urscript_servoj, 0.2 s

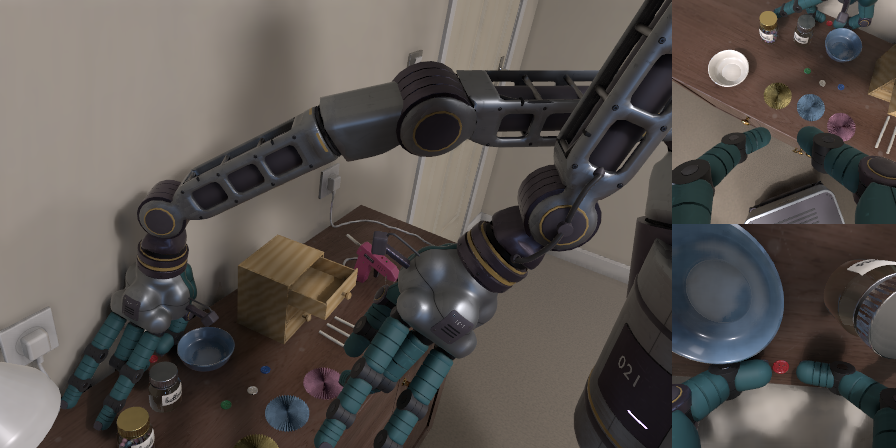R joints 1 86 -35 38 19 48 -68, 949 -318 4, 14 -3 -99, 57 82 6, 26, tips 0 -29 208, 37 164 207, 0 26 211, -37 164 206. L joints -44 43 -27 133 1 -19 93, 629 -47 247, 51 -21 -83, -32 -95 4, 32, tips 0 31 232, 37 -162 209, 0 -29 235, -37 -162 209. Torso joints 231. Camera 822 487 799, -22 -83 -51, -98 19 10
servoj([0.0188, 1.5011, -0.6160, 0.6622, 0.3234, 0.8427, -1.1937]) # right
rq_move(222) # right
set_thumb([0.000, -0.029, 0.208]) # right
set_index([0.037, 0.164, 0.207]) # right
set_middle([0.000, 0.026, 0.211]) # right
set_ring([-0.037, 0.164, 0.206]) # right
servoj([-0.7615, 0.7575, -0.4700, 2.3167, 0.0126, -0.3324, 1.6275]) # left
rq_move(215) # left
set_thumb([0.000, 0.031, 0.232]) # left
set_index([0.037, -0.162, 0.209]) # left
set_middle([0.000, -0.029, 0.235]) # left
set_ring([-0.037, -0.162, 0.209]) # left
set_torso([0.231])

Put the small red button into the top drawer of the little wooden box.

servoj([0.0230, 1.5074, -0.6130, 0.6588, 0.3237, 0.8348, -1.1949]) # right
set_thumb([0.000, -0.028, 0.208]) # right
set_middle([0.000, 0.027, 0.211]) # right
servoj([-0.7602, 0.7585, -0.4694, 2.3148, 0.0120, -0.3311, 1.6277]) # left
set_index([0.037, -0.165, 0.206]) # left
set_middle([0.000, -0.028, 0.235]) # left
set_ring([-0.037, -0.165, 0.206]) # left
